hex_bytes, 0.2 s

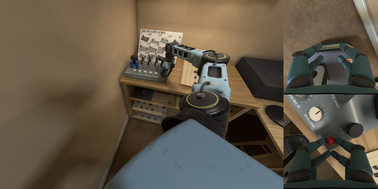R 197 499 629, 0 100 0, 71 -1 70, 21, tips 18 -19 131, 19 18 131, -19 7 127, -19 -7 127. L -216 981 -310, 7 99 -7, -60 10 79, 40, tips 19 28 131, 19 -28 131, -19 -28 131, -19 27 131. Base. Head -47 50. Camera 1399, 0 77 64, 100 0 0

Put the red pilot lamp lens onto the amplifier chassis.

801801836800800800F1B800800800800800800800800800800800800800800800800800800A42800800800800800800800800800800800800800800800800800
